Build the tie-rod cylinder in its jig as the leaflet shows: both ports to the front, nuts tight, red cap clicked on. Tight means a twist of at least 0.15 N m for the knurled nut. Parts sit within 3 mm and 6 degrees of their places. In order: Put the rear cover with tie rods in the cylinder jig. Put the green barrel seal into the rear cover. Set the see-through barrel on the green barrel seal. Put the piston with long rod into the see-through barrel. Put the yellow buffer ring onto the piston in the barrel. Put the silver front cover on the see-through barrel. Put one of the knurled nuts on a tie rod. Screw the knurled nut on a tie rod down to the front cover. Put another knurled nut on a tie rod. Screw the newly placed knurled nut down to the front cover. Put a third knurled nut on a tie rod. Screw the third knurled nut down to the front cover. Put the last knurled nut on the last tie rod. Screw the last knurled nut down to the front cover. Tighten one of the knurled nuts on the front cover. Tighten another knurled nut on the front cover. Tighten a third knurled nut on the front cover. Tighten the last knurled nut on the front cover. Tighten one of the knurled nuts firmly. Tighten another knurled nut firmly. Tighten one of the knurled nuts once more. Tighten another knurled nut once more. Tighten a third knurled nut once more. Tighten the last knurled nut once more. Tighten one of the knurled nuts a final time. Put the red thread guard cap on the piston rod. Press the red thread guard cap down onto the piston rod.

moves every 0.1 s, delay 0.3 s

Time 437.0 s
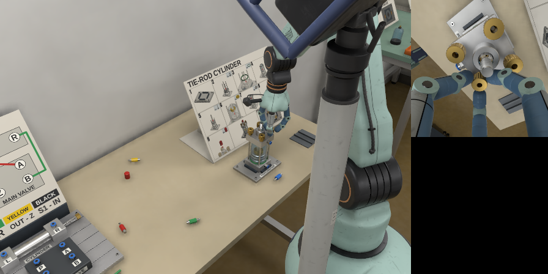C537 R550693505500600500530500595016t500483647i514508647m487508647e568570445

Rt500516492i480488488m518490488
hold
R500500500m517491489
R500501500
Ri482488489
R500502500500505500500
R500502500500509500500
R500502500500511500500t500516492i481488488m518490488
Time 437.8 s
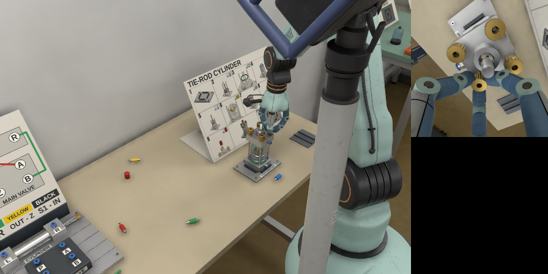C537 R550694505500600500530500595013t500484646i513508646m488506646e567570446

R500502500500512500500t500518491i478487486m520488486
R499502500500512500500t500520489i475487483m522487484
R499502500500512500500i474487482m522485483
R499502500500512500500
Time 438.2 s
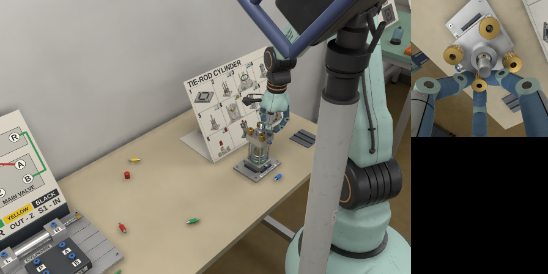C537 R550694505500600500543500591013t500485646i514506646m489507645e567570446

R499501500500512500500i473488482
R499501500500512500500
R499502501500512500500t500520489i472490483m520482484
R499502501500512500500
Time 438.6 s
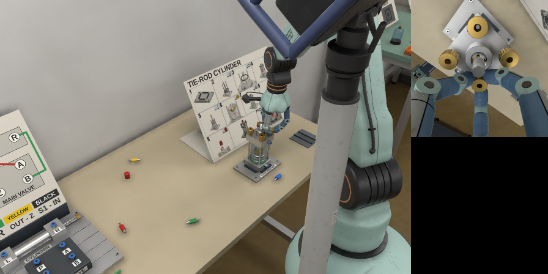C537 R550694505500600500559500580013t500485646i515505646m491509645e567570446

R499501501500511500500m518481484
R499501501500507500500i471492483m518480484
hold
Ri473494484m519478483
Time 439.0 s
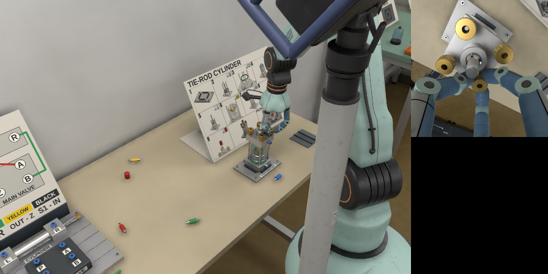C537 R550694505500600500571500571013t500485646i515504646m491510645e567570446

hold
Rt500516492i481493489m517485488
Rt500505498i492499497m505494497
Rt500499500i501501500m499500500
Rt500497500i502502500m497501500
Rt500497500i502502500m497501500
hold
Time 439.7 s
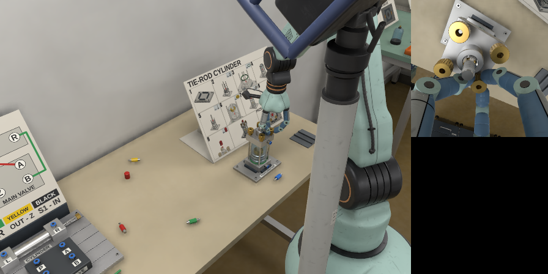C537 R549694505500600500573500568014t500484646i514503646m490511646e567570446

hold
hold
hold
hold
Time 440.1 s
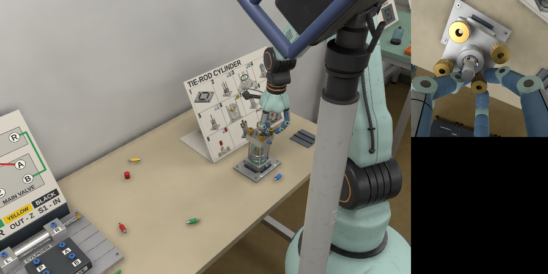C537 R549694505500600500573500568020t500481646i517505646m486512646e567570446

Rt500498500i503503500m497500500
Ri503504500m496500500
Rt500498500i502505501m496499501
Rm497499501
Rt500499500
Rm499500500
Rm499500500
hold
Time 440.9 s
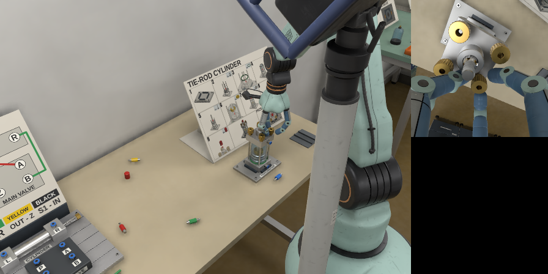C537 R549694505500600500573500568027t500478646i519511647m481511647e567570446

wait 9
R500492500
R501483501
R502477505500501500500
R503476510
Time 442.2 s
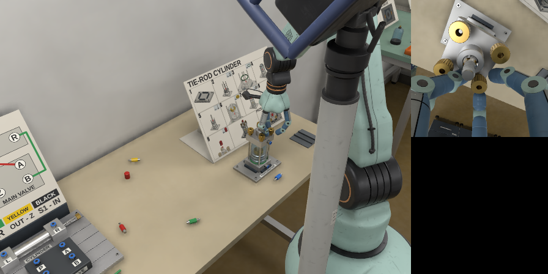C537 R549693505500600500573500568027t500478646i519511647m481511647e568570445

R499483515500501500500
R493491517500501500500
R486499515499502500500
R482506511
